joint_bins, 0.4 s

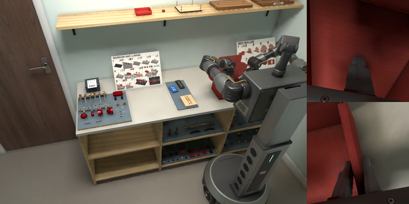R joints 95 23 -118 118 -65 -25 6, 486 -169 842, 29 1 -96, -5 -100 -2, 17. L joints 86 0 -107 84 -65 -2 81, 495 -25 816, 0 -14 -99, 100 -4 1, 0. Torso joints 720. Base. Camera -801 983 2037, 72 -20 -66, -27 -96 0

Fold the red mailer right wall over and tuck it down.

129 130 129 130 128 129 127 18 128 128 128 129 128 128 128 0 128 128 128 128
